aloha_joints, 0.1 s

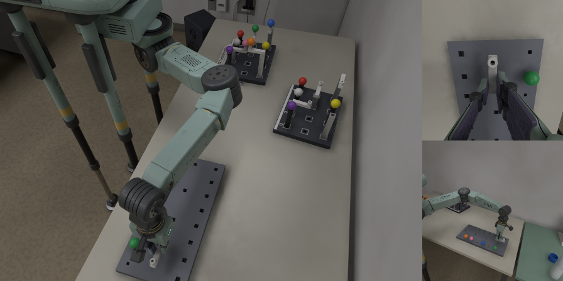R joints 30 104 95 76 75 88 -14, 445 -564 70, 0 0 -100, -100 3 0, 13. Torso joints 613. Base. Camera 667 -814 876, -19 60 -78, 96 28 -1
[0.529, 1.815, 1.656, 1.331, 1.315, 1.544, -0.243, 0.11, 0.613, 0.000, 0.000, 0.000]

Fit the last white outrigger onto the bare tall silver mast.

[0.416, 1.848, 1.609, 1.421, 1.292, 1.572, -0.124, 0.00, 0.613, 0.000, 0.000, 0.000]
